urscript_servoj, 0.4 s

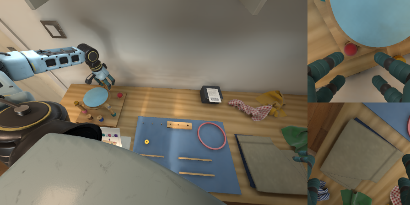R joints 86 94 -89 113 89 -86 -41, 377 -439 283, 0 0 -100, 50 87 0, 112, tips 19 -66 131, 19 66 131, -19 66 131, -19 -66 131. L joints 67 91 -88 97 86 -64 -84, 397 511 185, 9 1 -100, 1 100 1, 39, tips 19 28 130, 19 -28 131, -19 -27 131, -19 27 131. Torso joints 814. Base. Head 29 57. Camera 113 34 721, 47 26 -84, 48 -88 0
servoj([1.4937, 1.6424, -1.5578, 1.9703, 1.5527, -1.5043, -0.7223]) # right
rq_move(0) # right
set_thumb([0.019, -0.066, 0.131]) # right
set_index([0.019, 0.066, 0.131]) # right
set_middle([-0.019, 0.066, 0.131]) # right
set_ring([-0.019, -0.066, 0.131]) # right
servoj([1.1721, 1.5961, -1.5409, 1.6968, 1.5066, -1.1125, -1.4677]) # left
rq_move(166) # left
set_thumb([0.019, 0.028, 0.130]) # left
set_index([0.019, -0.028, 0.131]) # left
set_middle([-0.019, -0.027, 0.131]) # left
set_ring([-0.019, 0.027, 0.131]) # left
set_torso([0.814])
set_base([0.000, 0.000, 0.0000])
set_head([0.4999, 1.0005])

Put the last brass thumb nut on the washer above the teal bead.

servoj([1.1243, 1.6388, -1.5346, 2.0605, 1.3489, -1.1188, -1.0598]) # left
rq_move(165) # left
set_index([0.019, -0.027, 0.131]) # left
set_ring([-0.019, 0.028, 0.131]) # left
set_head([0.4994, 0.9979])
